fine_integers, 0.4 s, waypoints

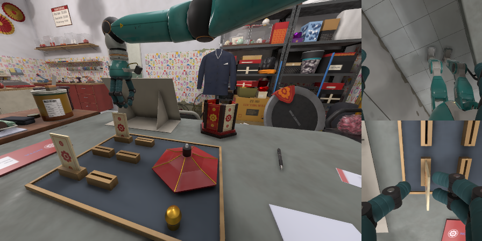R 644 -252 176, -1 0 -100, -51 86 1, 26, tips 0 -22 146, 12 21 147, -12 21 147. L 426 236 332, 0 0 -100, 0 -100 0, 126, tips 0 75 145, 12 -74 147, -12 -74 147. Base. Head -46 20. Camera 168 -67 271, 66 -67 -34, -72 -70 0
64351,-25160,17588,8337,-30178,-98,2566,0,-2212,14570,1152,2058,14672,-1151,2070,14680,42595,23636,33226,31406,1,12,12610,0,7514,14544,1151,-7407,14654,-1152,-7407,14654,0,0,0,-7990,3471

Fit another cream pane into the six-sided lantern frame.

66518,-22401,17044,7615,-30494,-20,2555,0,-2222,14568,1152,2048,14662,-1151,2080,14675,42612,23610,33199,31394,1,10,12610,0,7514,14544,1151,-7407,14654,-1152,-7407,14654,4,-6,1,-7987,3479
